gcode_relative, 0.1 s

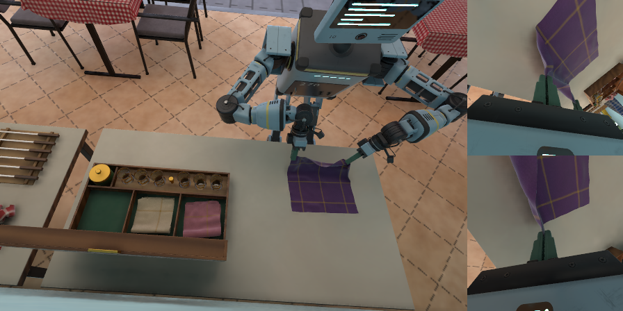R 478 -133 98, 39 2 -92, 92 0 39, 2. L 477 118 97, 18 -49 -86, 56 -66 49, 2. Base. Camera 1032 -425 1022, -50 3 -86, -5 100 6

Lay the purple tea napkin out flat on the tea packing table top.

T1 G91 G1 X-7.0 Y0.3 Z-6.7 A0.1 B0.4 C0.0 S5.0
T2 G91 G1 X-7.6 Y-0.5 Z-6.2 A0.8 B-0.7 C-1.8 S0.5
